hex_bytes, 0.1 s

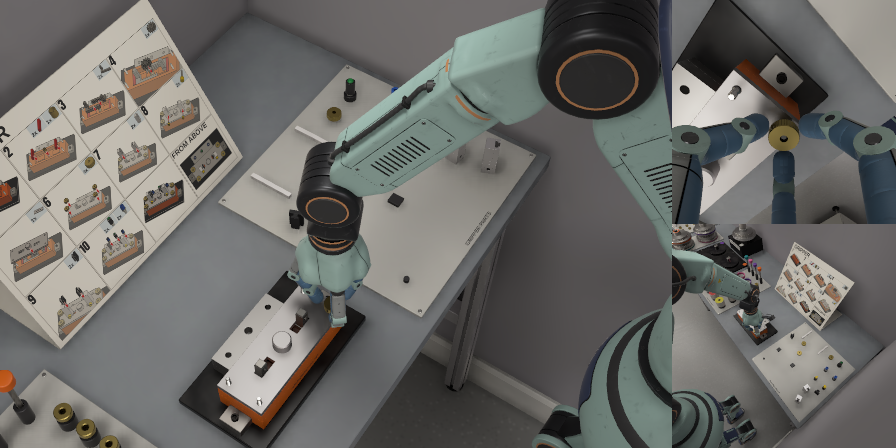R -2 1076 646, 0 100 0, 93 0 -36, 27, tips 0 -22 146, 19 11 147, -19 11 147. Base. Camera 1153, 0 81 58, 100 0 0

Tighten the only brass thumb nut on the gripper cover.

7FF7FC7FA800800800CE8800800800800800800800800800800800800
